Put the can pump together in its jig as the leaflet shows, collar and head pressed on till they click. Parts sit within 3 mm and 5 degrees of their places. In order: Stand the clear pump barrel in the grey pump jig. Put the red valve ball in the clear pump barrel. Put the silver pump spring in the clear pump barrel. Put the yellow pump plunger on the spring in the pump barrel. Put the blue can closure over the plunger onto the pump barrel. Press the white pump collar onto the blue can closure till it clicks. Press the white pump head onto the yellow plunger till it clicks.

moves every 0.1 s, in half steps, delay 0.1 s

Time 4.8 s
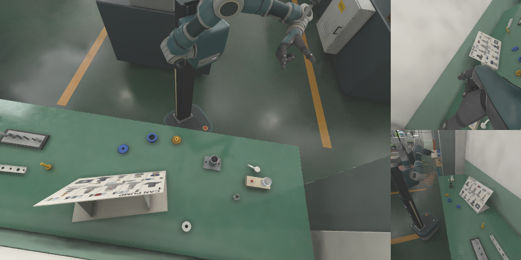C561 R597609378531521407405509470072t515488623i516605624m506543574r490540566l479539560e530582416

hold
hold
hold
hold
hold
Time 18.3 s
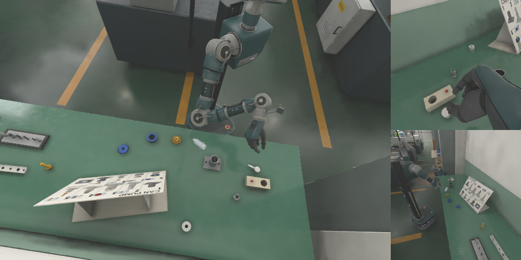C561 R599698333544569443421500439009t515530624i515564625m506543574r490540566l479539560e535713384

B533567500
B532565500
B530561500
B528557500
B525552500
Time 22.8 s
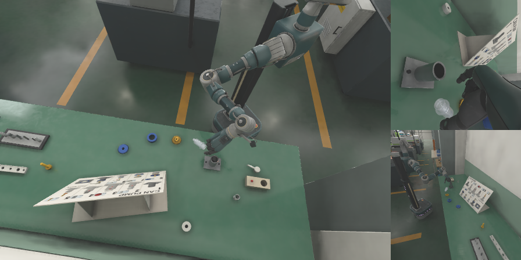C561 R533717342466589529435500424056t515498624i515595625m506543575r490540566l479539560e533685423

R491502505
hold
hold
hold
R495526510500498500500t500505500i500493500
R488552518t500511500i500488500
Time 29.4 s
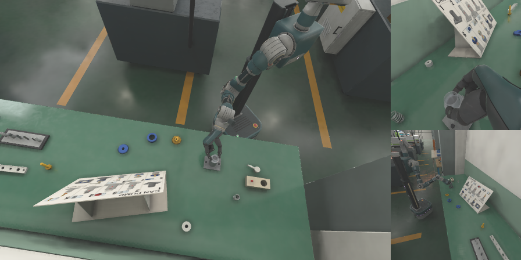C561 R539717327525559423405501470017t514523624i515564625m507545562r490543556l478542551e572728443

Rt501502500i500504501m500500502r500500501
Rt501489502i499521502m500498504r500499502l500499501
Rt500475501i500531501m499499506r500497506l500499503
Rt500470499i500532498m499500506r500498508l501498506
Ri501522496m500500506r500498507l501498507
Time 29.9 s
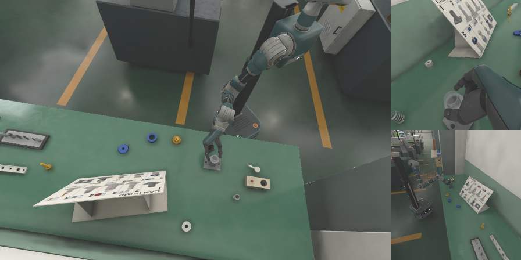C561 R539717327525559423405501470044t515507626i514589628m506544567r490541559l478541552e572728443

Rt501486497i501512497m500500506
Rt500493498m500499504r500500502l500500503
hold
Rr500500501
hold
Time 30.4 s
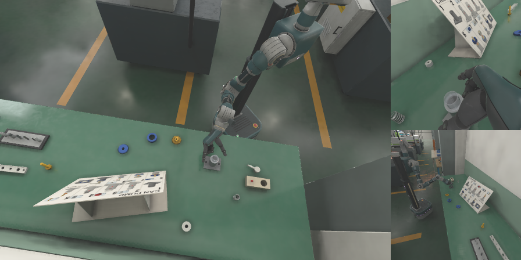C561 R539717327525559423405501470071t515488623i515606624m506543574r490540566l478539559e572728443

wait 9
R504480500503502501500t500510502i499490502
R514458497507504502500t500515502i499485502
R536444488510506505500t501515499i500484498
R561450481515506505500t500511494i500488492e493488438
R585470471515508505500t500510488i500489485e507492435
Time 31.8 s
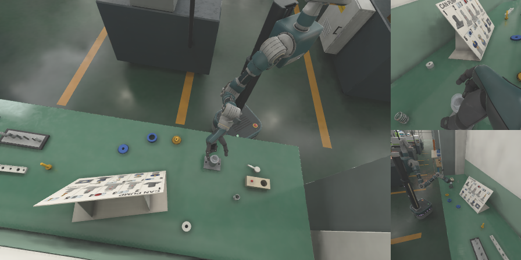C561 R545709325521565427404501474045t515505623i515587622m506543574r490540566l478539559e571727435

R598494466517508504500t500511484i501489485e520496436
R605522466517508504500t501510487i502490490e535500441
R601536467519508505500t502512492i502490496e540502448
R597550469519508504500t501510497i501494499e546504452
R594552470519508504500t500504500i500495500e549502455
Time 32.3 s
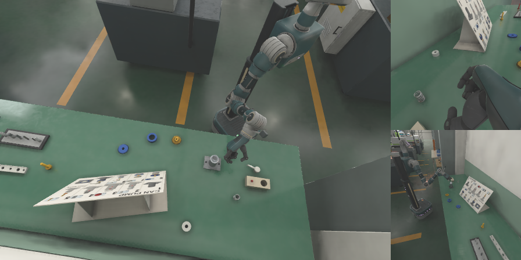C561 R569714317513576436402501481020t517522606i517571608m506543574r490540566l478539559e579727421

R590556472517508504500t500501500i501496500e551502459
R582554475517506504500i500497500
R567544478513506501500t500501500
R548528486509504501500t501504500i500499500
R526514494504502500500t500501500i500499500
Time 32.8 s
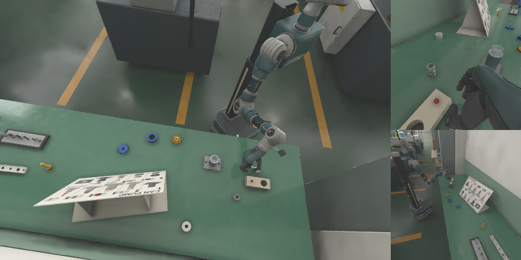C561 R587726311507583445401500487016t517524606i517567607m506543574r490540566l478539559e591727412

R509504501t500503499i501496499m500500498r500500498l501500499
Rt500499500i500499500m500500501r500500501l501500500
Rt500502499i500498499m500501500r500500499
Rt500501501i499502501m500500501r500500501l500500501
hold
hold
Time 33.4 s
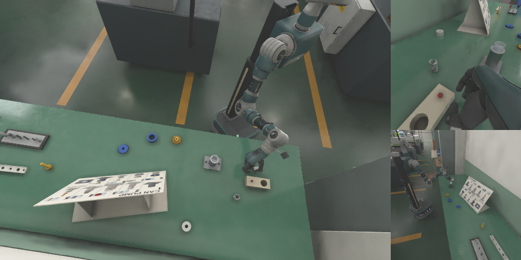C561 R588727311507584446401500487013t517527607i517567608m506543574r490540566l479539560e592727412

R499498503
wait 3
R501508480
R502518461
R502524454
R503522464
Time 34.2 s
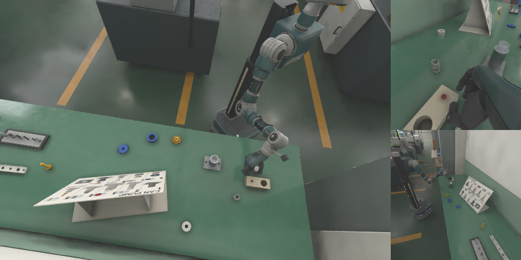C561 R588730305507584446401500487013t517527607i517567608m506543574r490540566l479539560e593726408

R503516480
R503510490
R501504497
hold
hold
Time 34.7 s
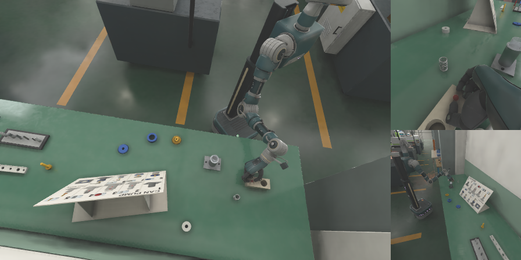C561 R588733301507584446401500487013t517527607i517567608m506543574r490540566l479539560e594725407

hold
R501500504t501505500i501495500
R501502504
R501502504t500505500i501495500
R501502504i501495500
Ri500495500
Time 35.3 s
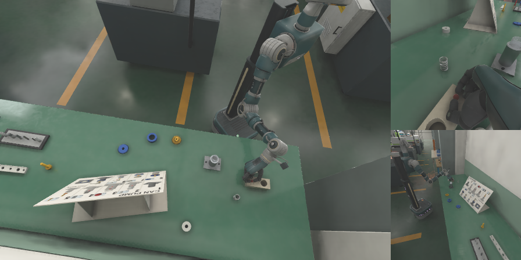C561 R589733301507584446401500487004t518533607i519560608m506543574r490540566l479539560e594725407

Rt499501500i500495500
Rt499502500i500495500
Ri500500499
Rt500501499i500498499r500500499
R501498502t500502498i501497498m500500497r500500497l500500497
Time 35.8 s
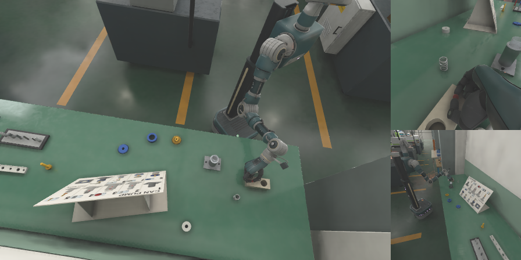C561 R588733301507584446401500487002t518534607i518558608m506543574r490540566l479539560e594725407

R499480503i501496498
R496458506498502501500t500503498i501495498m500500497r500500497l501500497e491490488
R478432515496504500500t500502499i500497499m500500497r500500497l501501498e482488488
R456422526494506500500m500500497l500501498e473490491
R433428537494508500500r500501498e465494503
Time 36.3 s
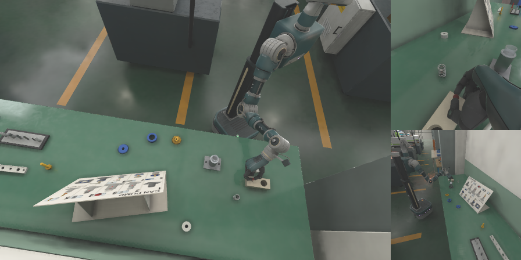C561 R584722303506583444401500489001t518534606i518557608m506543569r490540561l479540555e591723405

R417444545494510500500m500501499e457498517
R405460549494510500500e453502529
R402472551494510500500e454504535
R400484552494508500500e456506543
R400492552494508500500e460506547
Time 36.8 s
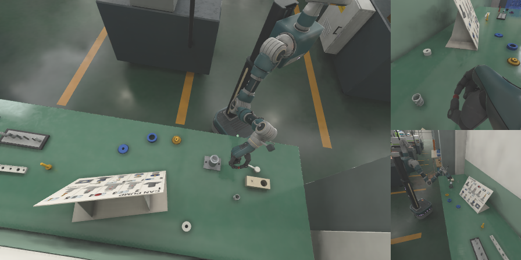C561 R561713314502579439400500497001t518534606i518557608m506544568r490541560l478540555e581724413

R402502553494510500500e466508550
R409508548494510500500e472508549
R428514541496508500500e480506542
R449514528
R476510516498502501500
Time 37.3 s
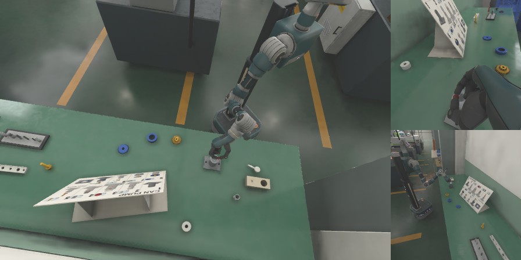C561 R541715325498577436400500503001t518534606i518557608m506544568r490541560l478540555e574726424

hold
R501500502
R501498502
hold
Rt500501500i500498499
R501496502t500499500i500499500
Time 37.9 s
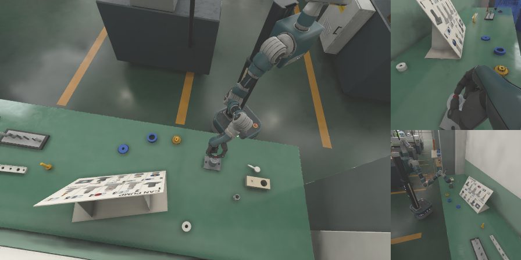C561 R539716325498577436400500504001t518534606i518557608m506544568r490541560l478540555e574726425

R501494502i500501500
R501492502t500498500i500502500
R510488498t500498500i500503499
R524480489498500501500t500497500i499503500
R546480474496500500500t500492501i499509500m500500502r500500502l500500502
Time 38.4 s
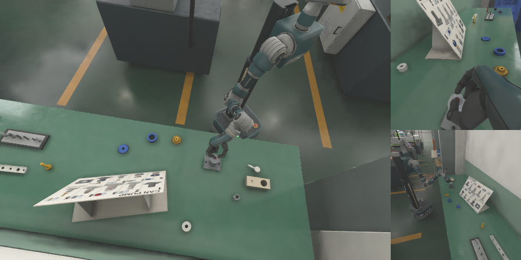C561 R541714324497576436400500504006t518531606i518560608m506544568r490541560l478540555e575726423

R571488455492500501500t500494501e528498461
R589506442492502501500t499497500m500500502r500500503e538500460
R594518433492500501500m500499504l500500502e544500459
R585530431491500499500r500500502e549498460
R573540429491500499500m500500503r500500502e546498463
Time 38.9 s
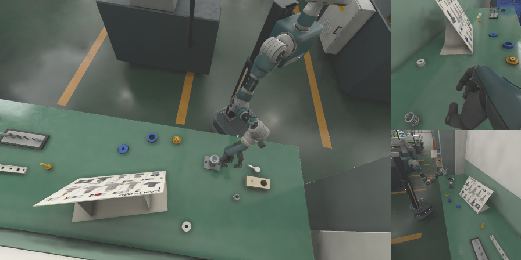C561 R561715309497572431400500504015t517526607i517568608m506543573r490541564l478540558e584725413

R554542434492500501500e535496469
R531540447494500500500m500500501r500500502l500499501
R512528470
R502512489
R500500500l501500501
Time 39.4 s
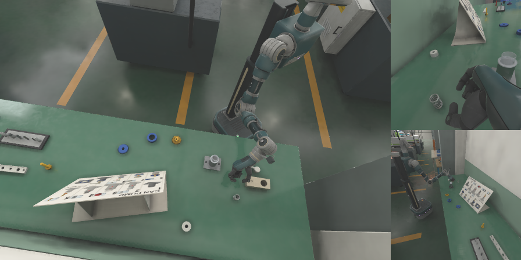C561 R568724297496569428400500505015t517526606i517568608m506543574r490541566l478539559e590725408

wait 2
Rt500499501i499501502
Rt501494508i498509510
Rt500481517i497523517
Rt500470516i498530513
Rt499470508i500524505
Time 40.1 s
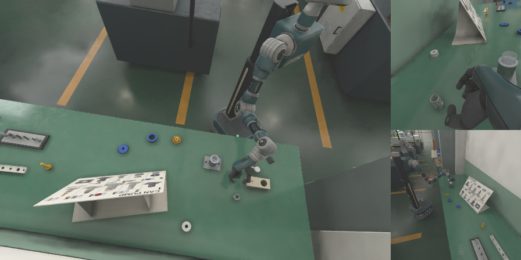C561 R568723297497569428400500505035t518514620i514585623m506543574r490541566l479539560e590725408

Rt499480500
Rt498491499i501507499
Rt498496499
hold
hold
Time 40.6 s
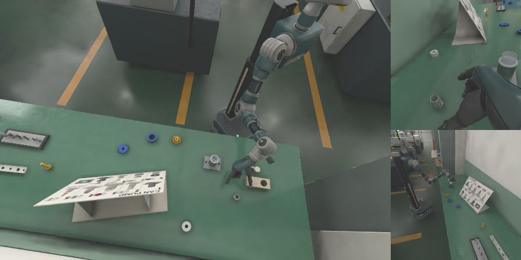C561 R568723297497569428400500505072t515488623i515606624m506543574r490541566l479539560e590725408

R498506484498500501500t500505501i500497501
R496514463t501511502i500492502
R496520450t500515501i500489501
R496522452i500488501
R497522460t500507500i500489500
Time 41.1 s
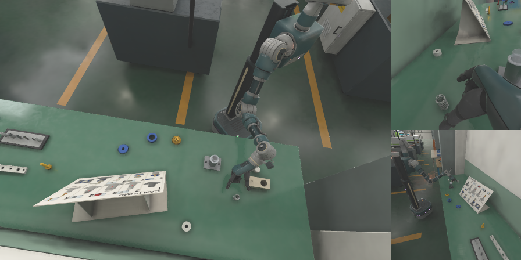C561 R568727289496569428400500505052t515501626i515594625m506543574r490541566l479539560e591722402

R497518471i500488500
R499512481t500501498i500489500
R501506491t500507500i500489500
R501502497t500511500i500488500
R501500502t500511500i500488500
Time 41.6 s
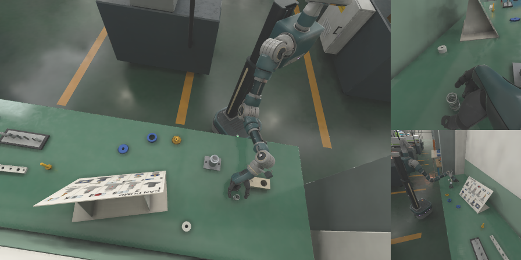C561 R567731283496569428400500505038t515508625i515578626m506543574r490541566l479539560e593720399

Rt500510500i500487500
Rt500509500i500488500
Rt500510500i500494500
Rt500511500i500496500
hold
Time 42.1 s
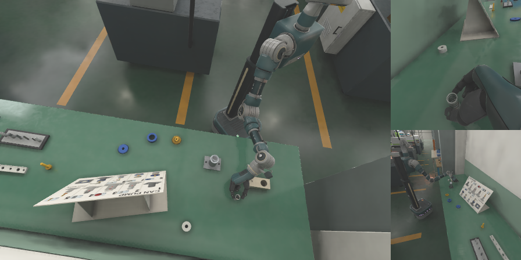C561 R567731283496569428400500505013t515525625i515562626m506543574r490541566l479539560e593720399

Rt500503499i501492498m500500499r500500499l500500499
Rt501505498i502487496m500500497r500500497l500500497
hold
Rt501510498i502490498m500500497r500500497
Rm500500497r500500497l501501498
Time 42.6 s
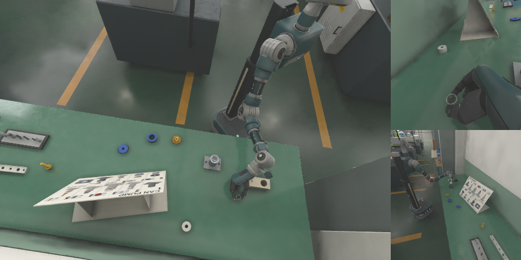C561 R567731283496569428400500505012t515524625i516558625m506543572r490541564l479539557e593720399

Ri501492498m500500497l501501498
Ri501491497m500500497r499500497l501501498
Rt501509498m500500497r499500497l500500498
R500490504
R497472510m500500497r500501497l500500498
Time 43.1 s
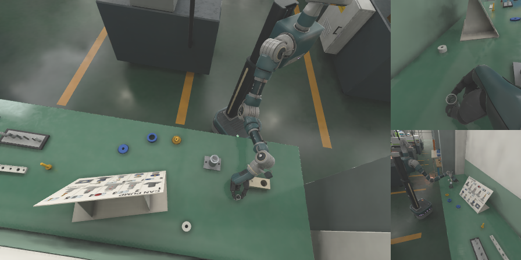C561 R567731283496569428400500505011t515525625i516559626m507544567r490541560l479540554e593720399

R489452521498502501500e485498501
R477436541498506501500e478500511
R465430559500508500500m500501498r500501498l500501498e473506519
R457430572499508498500e473508523
R453436578500508500500e472510528
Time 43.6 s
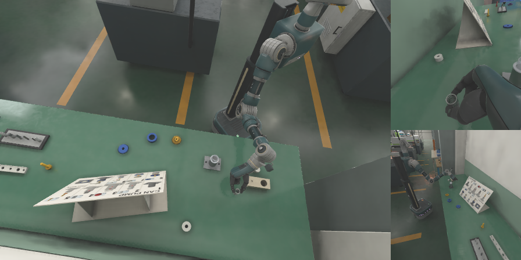C561 R561716294493568427400500509012t515525625i516559626m507544564r490542556l478541551e588721403

R452442581500510500500e471508530
R451448583500510500500
R448454587500510500500
R447464589500508500500
R448476587500508500500e474512544
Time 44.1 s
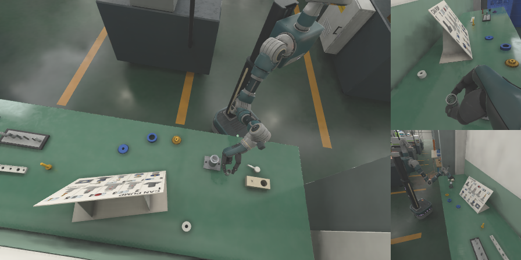C561 R548704314488568428401500517012t515525625i516559626m507545563r490542556l478542551e581724412

R453490578500508500500e477512545
R464500561501508502500e485510538
R477506539e493508526
hold
R498500507
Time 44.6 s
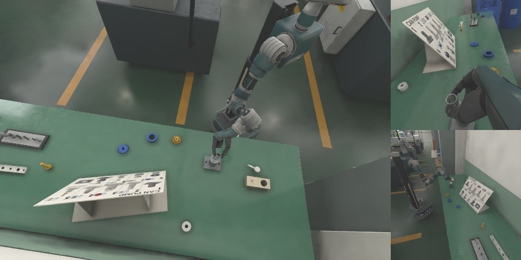C561 R540704327485568429402500521012t515525625i516559626m507545563r490542556l478542551e578726420

hold
hold
R497510503501500497500
R494520502
R494524502501500497500
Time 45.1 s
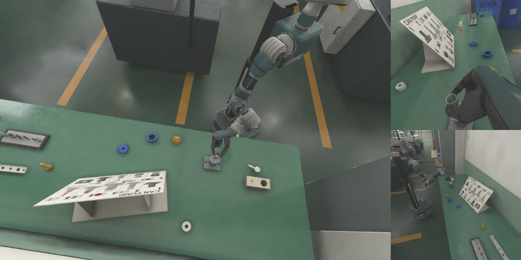C561 R539707327485569429402501521012t515525625i516559626m507545563r490542556l478542551e578727421

R497518503
R500518504
R501520504
R501520502
R501518502
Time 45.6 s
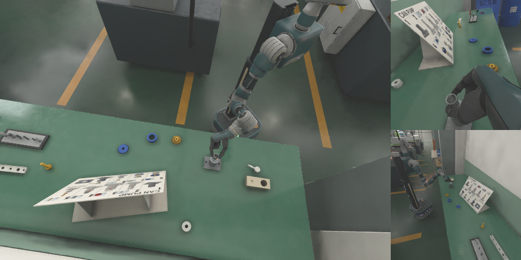C561 R539711327486569429402501521012t515525625i516559626m507545563r490542556l478542551e580728424

R501510502
hold
hold
R501500504t501507498i500493498r500501500
Rt500502500i500498500
Rt500499500i500501500r500499500
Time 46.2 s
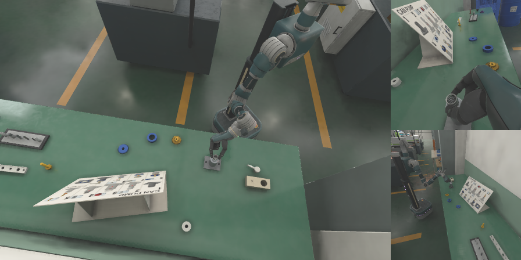C561 R539713327486569429402501521012t515524624i516559626m507545563r490542556l478542551e581729425

R500496504t500499500i500501500r500499500
R493488516t500498500i500502500e488496507
R481480529t500498500i500502500e482496514
R456474541t500495500i500507500m500500502r500500501l500499501e470494518
R429476545t500491499i500514499m500498504r500498503e465492520
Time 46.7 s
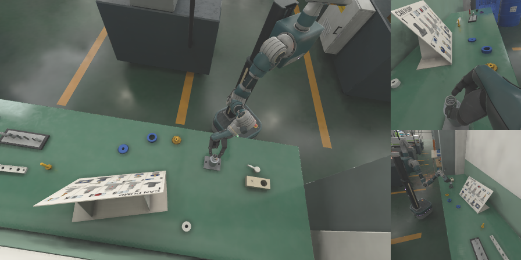C561 R536711331486569429402501521017t515521625i516562626m507545563r490542556l478542551e578728427

R409486542t500487499i499518499m500499507r500499506l500498505e462490523
R401498538t500485500i499519500m500500506l501499504e463490527
R401514538501502502500t500484500i500518500m500500506r500500503l501498504e469490531
R405524537t500485500i500516500m500500504r500500502l501500504e472492532
R410534533t500492500r500500502l500500504e478494532
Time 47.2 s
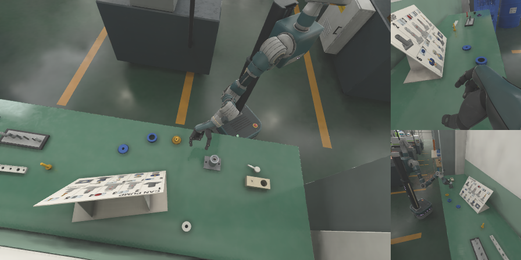C561 R513710340485569429402501521049t515502624i515588626m507543572r490540562l479539556e569726434

R417538530t500498500m500500502e481494529
R435532527t500503500r500500502e485494523
R457524521r500500502
R479512512t500501500
hold
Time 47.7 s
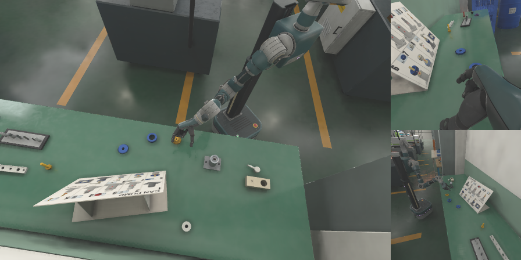C561 R496719347485569429402501521056t515499624i515595626m507543574r490540565l478539559e566725440

hold
hold
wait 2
R504500499
hold
hold
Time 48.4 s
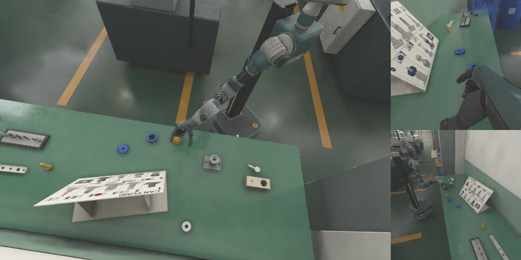C561 R496719346485569429402500522056t515498624i515595626m507543574r490540566l478539559e566725439

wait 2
B499498500
B497494500
B495489500
B492485500
B490481500
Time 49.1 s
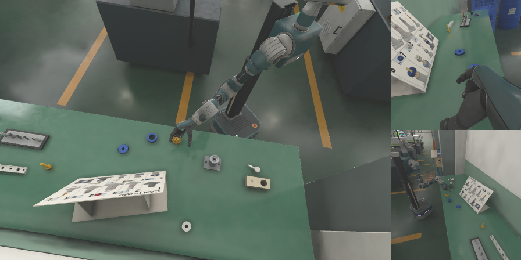C561 R494719346484569429402500522056t515498624i515595626m507543574r490540566l478539559e562725439

B488476500
B487472500
B485468500
B482465500
B480462500
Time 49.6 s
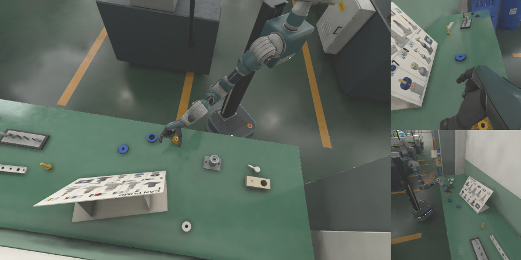C561 R479719344485569429402500522056t515498624i515595626m507543574r490540566l478539559e547725437

B479459500
B478456499
B477452499
B475450500
B474448500
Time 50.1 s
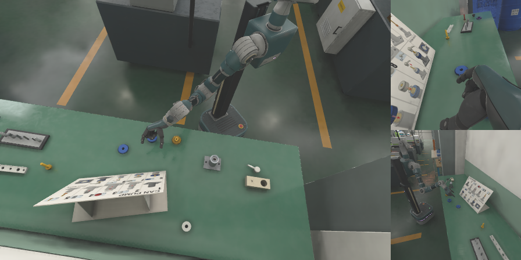C561 R452719342484569429402500522056t515498624i515595626m507543574r490540566l478539559e522725435

B473447500
B473445499
B473444500
B472443500
B472443500
